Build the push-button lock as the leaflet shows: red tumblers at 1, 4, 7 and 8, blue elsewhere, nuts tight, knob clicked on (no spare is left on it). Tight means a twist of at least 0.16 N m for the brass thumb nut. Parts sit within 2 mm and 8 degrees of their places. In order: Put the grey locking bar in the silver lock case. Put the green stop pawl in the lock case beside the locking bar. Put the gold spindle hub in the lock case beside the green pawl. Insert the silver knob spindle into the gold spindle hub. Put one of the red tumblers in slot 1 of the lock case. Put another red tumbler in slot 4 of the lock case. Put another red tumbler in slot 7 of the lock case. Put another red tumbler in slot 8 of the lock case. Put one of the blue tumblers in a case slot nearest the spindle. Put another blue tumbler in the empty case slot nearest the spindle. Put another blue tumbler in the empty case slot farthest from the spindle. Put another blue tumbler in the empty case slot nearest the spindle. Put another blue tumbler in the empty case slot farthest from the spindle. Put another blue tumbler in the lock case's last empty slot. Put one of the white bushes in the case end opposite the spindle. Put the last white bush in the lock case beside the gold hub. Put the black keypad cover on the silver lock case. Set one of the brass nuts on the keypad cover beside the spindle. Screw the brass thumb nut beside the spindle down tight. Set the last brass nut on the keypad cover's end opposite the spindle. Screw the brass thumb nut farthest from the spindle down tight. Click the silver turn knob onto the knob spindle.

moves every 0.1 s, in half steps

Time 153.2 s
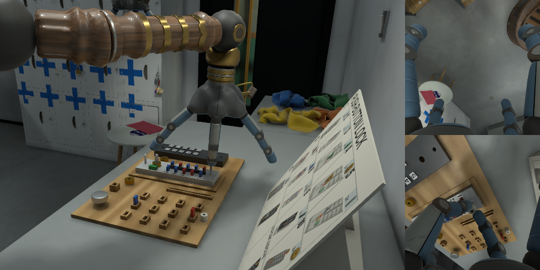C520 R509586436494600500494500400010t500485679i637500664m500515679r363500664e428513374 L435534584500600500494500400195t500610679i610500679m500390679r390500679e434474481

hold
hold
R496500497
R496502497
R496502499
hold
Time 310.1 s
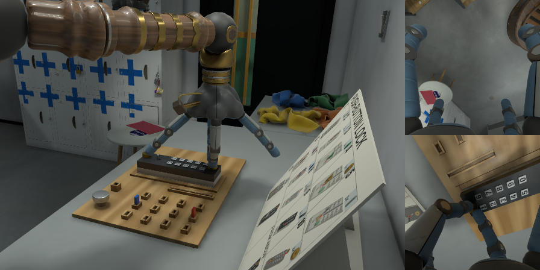C520 R509587436500600500501500600005t500488679i646500658m501512679r354500657e428510369 L435534584500600500494500400195t500610679i610500679m500390679r390500679e434474481

R499500496500530500500m493501500
R498494498t500498501
R498492498
Rm502500500
R496496499t500501499m504500500
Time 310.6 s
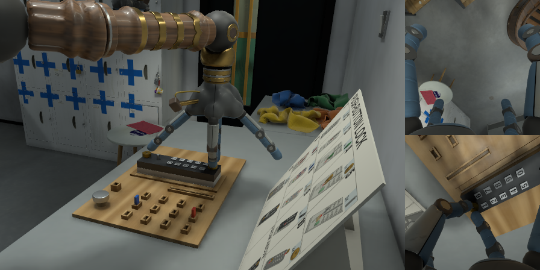C520 R510586435500600500510500599008t500486680i646500658m496513679r354500657e428510369 L435534584500600500494500400195t500610679i610500679m500390679r390500679e434474481

Rm505500500
R496498499500496500500
R498498502500478500500
R498498502500456500500
R496498501500438500500
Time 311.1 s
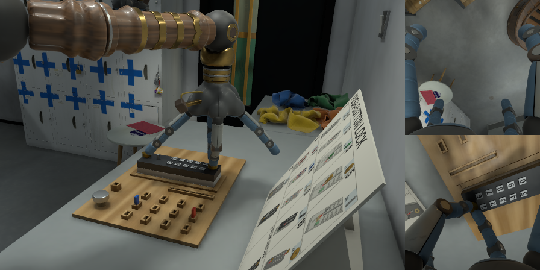C520 R510586436500600500487500599006t500487679i646500658m500513679r354500657e428510369 L435534584500600500494500400195t500610679i610500679m500390679r390500679e434474481

R496498499500426500500e504490509
R498498500500420500500
R498498498500420500500
R498498500500420500500
R498498500500422498500e503494507
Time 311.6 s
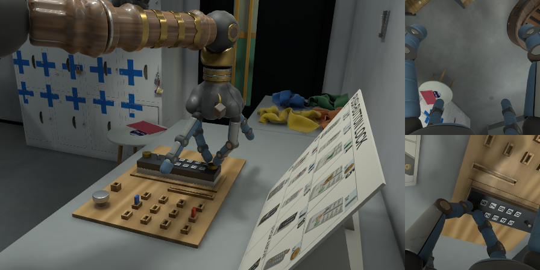C520 R510586436499600500422500563006t500487679i646500658m500513679r354500657e429508370 L435534584500600500494500400195t500610679i610500679m500390679r390500679e434474481

R496498499500432498500
R496498497500446500500
R496506499500470500500
R498514500500496500500
R498510500500526500500
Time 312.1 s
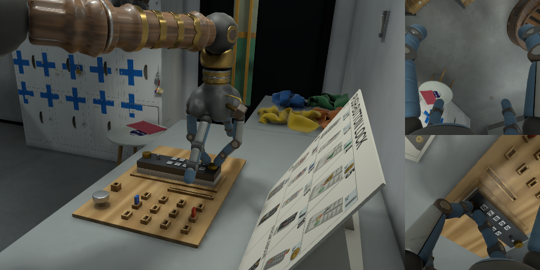C520 R509587436500600500407500537006t500488678i646500658m501513679r354500657e429508370 L435534584500600500494500400195t500610679i610500679m500390679r390500679e434474481

R498508500500554500500
R498508500500578500500t500499501e495542515
R496506497500590500500m497499500e491556515
R496506497500586500500m496500501
R496506497500572500500m496500501
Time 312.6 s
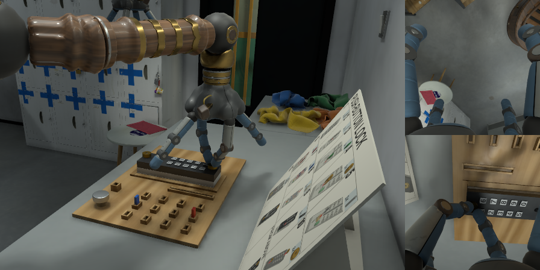C520 R510587436500600500454500589004t500489678i646500658m502512678r354500657e427516371 L435534584500600500494500400195t500610679i610500679m500390679r390500679e434474481

R496506499500544500500t500497502
Rm495501501
Rt500497502
hold
R498508498500504500500m495501501
R498508498500520500500t500496502
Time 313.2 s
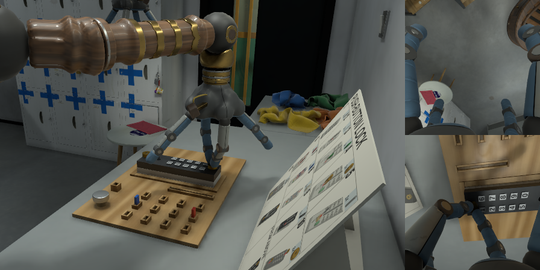C520 R510587436500600500466500594004t500488679i646500658m501512679r354500657e427517371 L435534584500600500494500400195t500610679i610500679m500390679r390500679e434474481

R496508497500538500500
R496508497500548502500m495502500
R498508498500548502500e502502513
R496502497500530500500e503498507
R494492499500512500500t500495502
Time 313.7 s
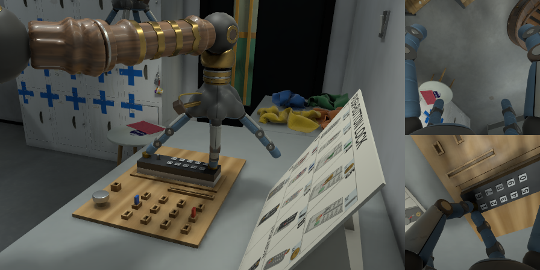C520 R510587436500600500500500600005t500488678i646500658m496513679r354500657e427518371 L435534584500600500494500400195t500610679i610500679m500390679r390500679e434474481

Rm503500500
Rt500499500m504499500
R498496500t500502499
Rt500503499
hold
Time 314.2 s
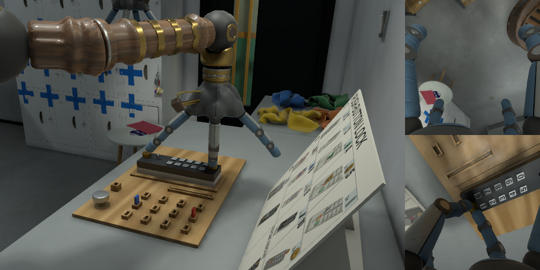C520 R509586436500600500502500600007t500486679i646500658m500513679r354500657e427517371 L435534584500600500494500400195t500610679i610500679m500390679r390500679e434474481

hold
R498498498499500504500t500495500m500505500
R498498498499500506500t500490500m500511500
R498498500499500504500t500490500m500511500
hold
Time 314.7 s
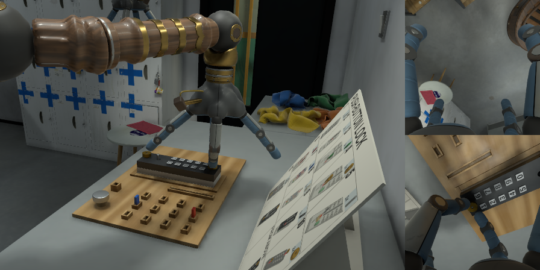C520 R510586436497600500502500600023t500478679i646500658m500521678r354500657e428517373 L435534584500600500494500400195t500610679i610500679m500390679r390500679e434474481

hold
hold
hold
R498506500
R500512500
R498514500
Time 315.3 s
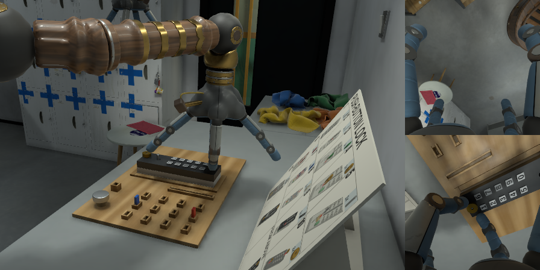C520 R510587436496600500502500600029t500476679i646500658m500524679r354500657e427517374 L435534584500600500494500400195t500610679i610500679m500390679r390500679e434474481

R498510498
R498506498
hold
hold
Rt500503500m500497500
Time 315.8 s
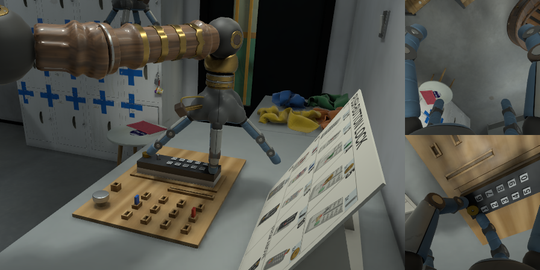C520 R510589436497600500502500600029t500476679i646500658m500524679r354500657e427518374 L435534584500600500494500400195t500610679i610500679m500390679r390500679e434474481

Rt500506500m500495500
hold
Rt500506500m500495500
R496500501t500506500m500495500
Rt500506500m500494500
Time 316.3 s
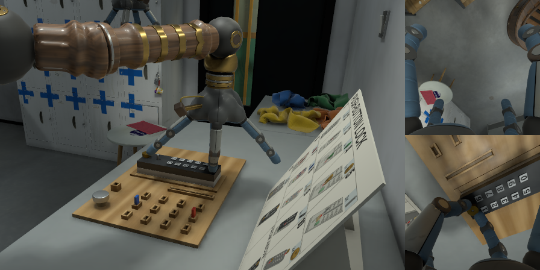C520 R510589436497600500502500600015t500484680i646500658m500518680r354500657e427518374 L435534584500600500494500400195t500610679i610500679m500390679r390500679e434474481

Rt500500499m500494499
Rt500507496i499500501m500491495r501500501
Rt500518490i494500505m500478486r506500505
Rt500525485i492500506m500468477r508500506
Rt500525484i492500506m501466476r508500506
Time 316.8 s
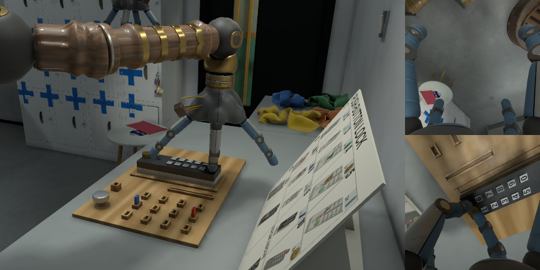C520 R510589436497600500502500600008t500487679i639500663m499514678r361500662e427518374 L435534584500600500494500400195t500610679i610500679m500390679r390500679e434474481

Ri492500506r508500506
R498500500500502500500i492500506m501467477r508500505
R498500500500514500500t500525484i492500505r508500505
R496500499500526500500i492500505m501467477r508500505
R496500499500532500500i492500505r507500504
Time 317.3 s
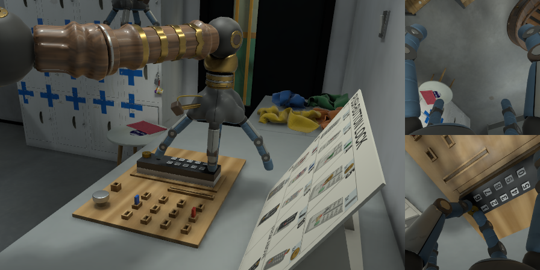C520 R510589436497600500515500599010t500486680i628500671m501515678r372500670e427519374 L435534584500600500494500400195t500610679i610500679m500390679r390500679e434474481

R496502499500532500500t500526483i492500505m499467477r507500504
R496502499500520500500i491500504m497467477r507500504
Ri493500504m495467477
Ri494500503r506500503
Rr505500503
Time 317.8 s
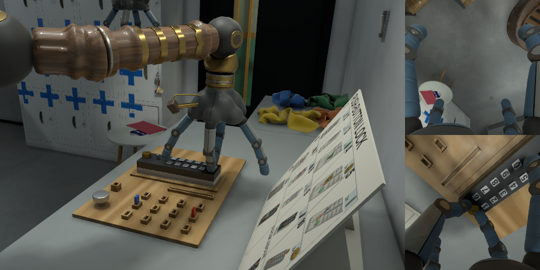C520 R510589436497600501526500596012t500485680i617500677m503516679r381500675e427520374 L435534584500600500494500400195t500610679i610500679m500390679r390500679e434474481

R494502499500504500500
R494502501500516500500
R496504501500526502500t501527482m495465476
R496504501500532502500e502498511
R496502501500532500500
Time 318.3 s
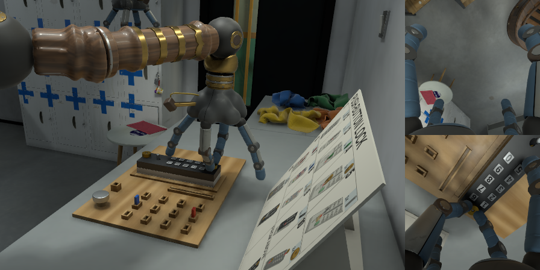C520 R510589436497600501545500589009t500486679i616500677m502514678r384500677e427520374 L435534584500600500494500400195t500610679i610500679m500390679r390500679e434474481

R496502499500520500500m498467476
R496504499t500525484m498470479
R498506500500502500500t500517489i501500499m499472481r499500499
Rt500517489i502500499m500471479
R500512502502502500500t500518489m500469478
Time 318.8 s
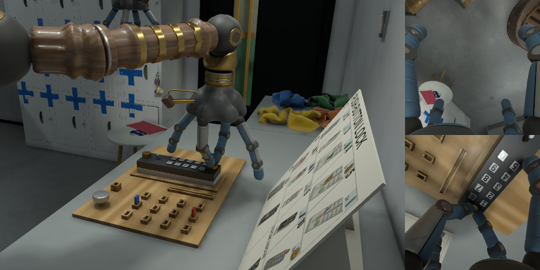C520 R509588436497600501550501587003t500492676i617500677m500514679r383500676e427520374 L435534584500600500494500400195t500610679i610500679m500390679r390500679e434474481

R498512502502514500500t500518488m500468477
R498512502500526500500t500519487m500468476
R498512502500532498500i499500500m500467476r501500501
R497512504502532498500
R498512502502520500500
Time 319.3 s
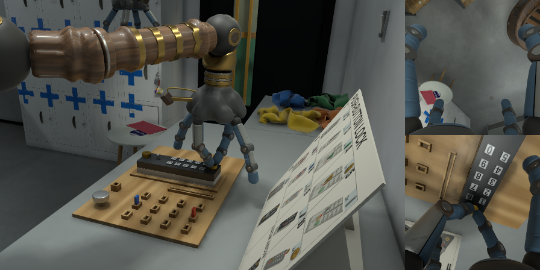C520 R509587436497600502569500573003t500492677i616500676m500514679r384500677e426521373 L435534584500600500494500400195t500610679i610500679m500390679r390500679e434475481

R498512502
hold
hold
R498504502m500468477
R498498502t500512491i507500497m500477483r492500496
R498492502t500497498i520500489m500495494r483500491
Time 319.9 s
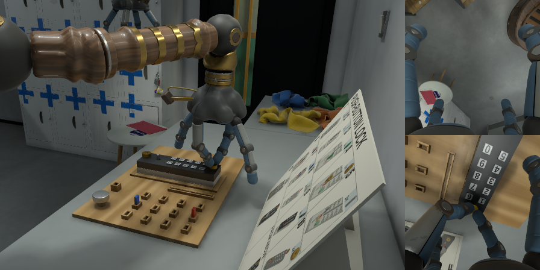C520 R509587436497600502569501572003t500491677i618500676m500513678r383500676e426521374 L435534584500600500494500400195t500610679i610500679m500390679r390500679e434475481

R496488501500498498500t500487502i523500486m500509500r478500486
R496486501500478498500t500486503i519500487m500512502r480500486
R496492499500454500500t500488503i513500490m500513504r485500489
R498498500500434500500t500496501m500506502e506482511
R498498500500424500500
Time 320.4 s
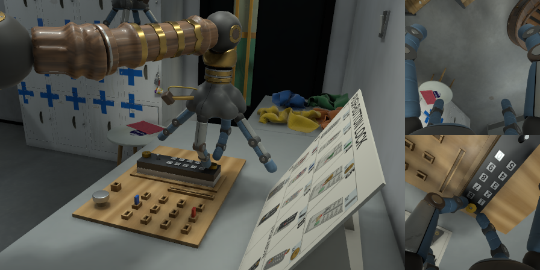C520 R509586436497600501543500590030t500475679i646500658m500524679r355500658e427519373 L435534584500600500494500400195t500610679i610500679m500390679r390500679e434474481

R498496498500430500500m500499500
R496500499500442500500r498500498
R498498500500468500500r498500498
R498498500500490500500
hold
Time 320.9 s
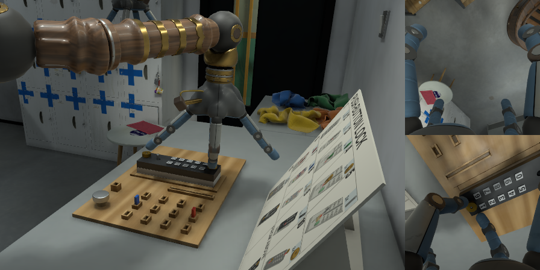C520 R509586436496600500502500600028t500476679i646500657m500523679r356500659e428517374 L435534584500600500494500400195t500610679i610500679m500390679r390500679e434474481

Rr497500497
hold
R498504498
R499510496
R498514498
R498512498
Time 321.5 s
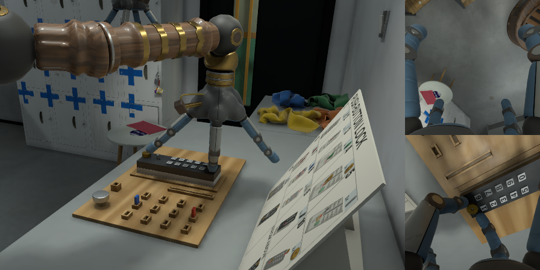C520 R510588436496600500502500600028t500476679i646500657m500523679r356500660e427518374 L435534584500600500494500400195t500610679i610500679m500390679r390500679e434474481

R498506500
hold
R496500499
hold
Rt500504500m500497500r498500498
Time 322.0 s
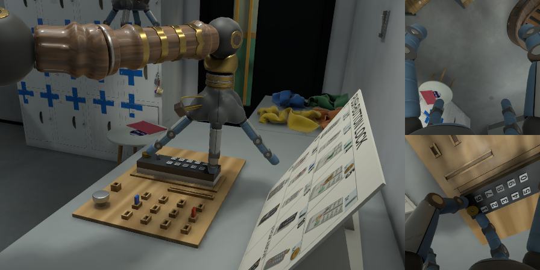C520 R510589436496600500502500600028t500476679i646500657m500523679r356500660e427519374 L435534584500600500494500400195t500610679i610500679m500390679r390500679e434474481

Rt500506500m500495500
Rt500506500m500495500
Rt500506500m500494500
R498502500t500506499m500494499
Rt500507499m500493499
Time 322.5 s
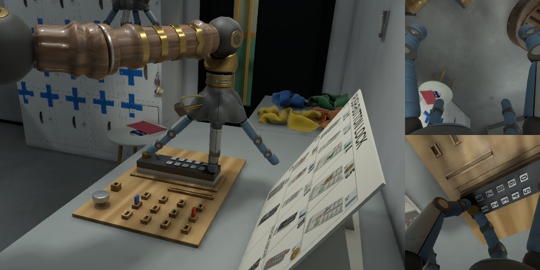C520 R510589436496600500502500600014t500484680i646500657m500518680r357500661e427519375 L435534584500600500494500400195t500610679i610500679m500390679r390500679e434474481

Rt500507499m500493499
R496504499t500509495i498500501m500488493r498500498
Rt500517490i495500504m500476486r502500501
Rt500523485i493500506m500467478r505500504
Ri492500506r507500505
